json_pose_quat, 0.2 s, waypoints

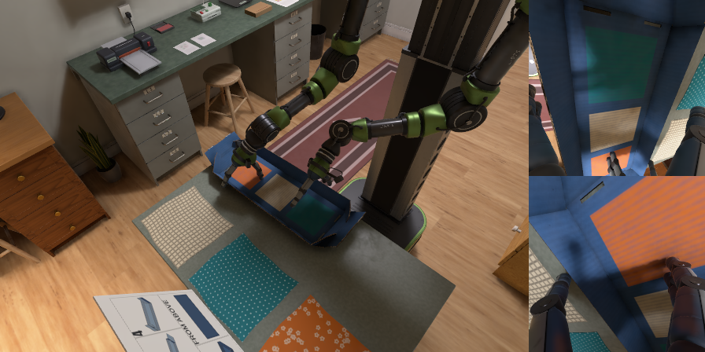R 592 -306 31, 18 -6 -98, -93 32 -19, 126, tips 0 -75 145, 12 74 146, -12 74 146. L 489 -60 60, 33 2 -94, 94 5 34, 126, tips 0 103 127, 12 -103 128, -12 -102 129. Base. Camera 1009 341 950, -40 -50 -77, -72 69 -7
{"right": {"position": [0.592, -0.306, 0.031], "rotation": [0.057, -0.580, 0.809, -0.075], "gripper": 0.126, "thumb": [0.000, -0.075, 0.145], "index": [0.012, 0.074, 0.146], "middle": [-0.012, 0.074, 0.146]}, "left": {"position": [0.489, -0.060, 0.060], "rotation": [0.118, 0.677, 0.716, 0.123], "gripper": 0.126, "thumb": [0.000, 0.103, 0.127], "index": [0.012, -0.103, 0.128], "middle": [-0.012, -0.102, 0.129]}, "base": [0.000, 0.000, 0.000]}

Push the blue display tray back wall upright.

{"right": {"position": [0.592, -0.306, 0.030], "rotation": [0.058, -0.575, 0.812, -0.081], "thumb": [0.000, -0.075, 0.146], "index": [0.012, 0.073, 0.147], "middle": [-0.012, 0.073, 0.147]}, "left": {"position": [0.489, -0.059, 0.060], "index": [0.012, -0.102, 0.129], "middle": [-0.012, -0.103, 0.129]}}
